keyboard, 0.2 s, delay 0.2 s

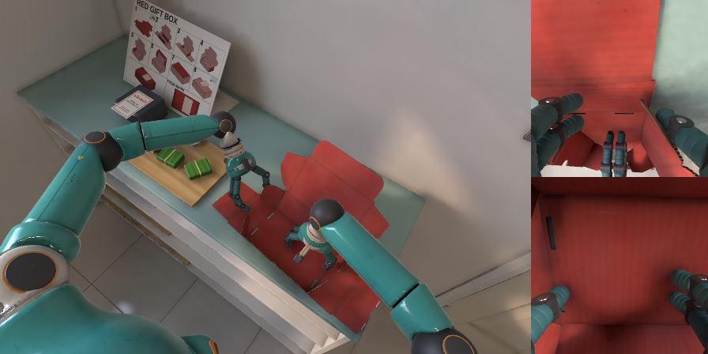R 170 806 310, 2 100 4, -79 -1 61, 96, tips 0 -57 146, 12 56 147, -12 56 147. L 24 793 468, 42 77 -49, 76 0 65, 69, tips 0 44 146, 12 -42 147, -12 -42 146. Base. Camera 1645, 5 82 56, 100 -7 0

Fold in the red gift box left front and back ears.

R> z2 L> d1 r5 s16 q1 j1 x1 thumb 0 -1 0
